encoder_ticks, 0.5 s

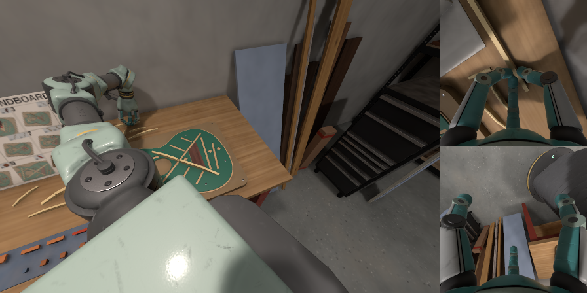R joints 122 66 -99 131 -107 119 95, 332 -299 220, 0 0 -100, -35 94 0, 142, tips 0 -82 147, 71 41 147, -71 41 147. L joints 85 93 -105 53 -124 99 -1, 164 814 18, -29 13 -95, 39 92 0, 6, tips 0 15 147, 8 -6 146, -7 -5 147. Torso joints 359. Base. Head 45 50. Camera 78 56 529, 45 45 -77, 71 -71 0
3436,2803,924,3543,826,3405,3125,142,0,-82,147,71,41,147,-71,41,147,3013,3109,851,2656,636,3169,2032,6,0,15,147,8,-6,146,-7,-5,147,359,0,0,2048,2560,2615

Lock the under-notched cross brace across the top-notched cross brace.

3436,2803,924,3544,827,3405,3126,142,0,-82,147,71,41,147,-71,41,147,3005,3007,887,2675,602,3229,2120,0,0,5,142,0,2,141,2,3,140,359,0,0,2048,2560,2615
